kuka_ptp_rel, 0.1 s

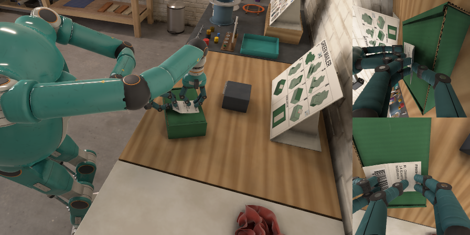R joints 106 27 -72 54 88 -91 50, 607 -25 101, 0 0 -100, 100 -1 0, 10, tips 0 -14 146, 12 14 147, -12 13 147. L joints 77 26 -69 115 0 -102 86, 529 -21 101, 88 -1 -47, -47 1 -88, 0, tips 0 8 143, 12 -5 145, -12 -5 145. Torso joints 433. Base. Camera 423 -755 742, 12 71 -70, 99 -15 1

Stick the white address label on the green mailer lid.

R: PTP_REL {A1 0.00, A2 -0.18, A3 -0.01, A4 -0.24, A5 -0.04, A6 0.04, A7 -0.07}
R: GRIP(10.1)
